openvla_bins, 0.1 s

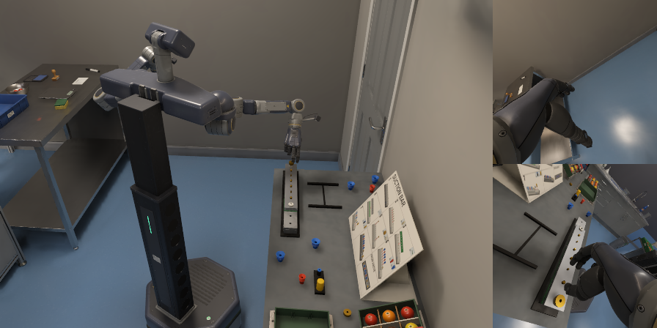R 233 -32 1872, 1 83 56, -16 56 -82, 38, tips 15 20 124, 24 73 126, 6 73 125, -10 40 66, -21 39 60. L -440 -418 2126, 3 83 56, -1 56 -83, 96, tips 15 12 123, 21 -106 124, 4 -106 125, -13 -107 122, -28 -104 102. Base. Camera 2023, -2 -83 -56

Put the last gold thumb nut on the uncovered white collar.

128 128 127 128 128 128 102 128 128 128 128 128 128 128 128 128 128 128 128 128 128 128 128 128 127 128 128 128 255 128 128 128 128 128 128 128 128 128 128 128 128 128 128 128 114 111 128
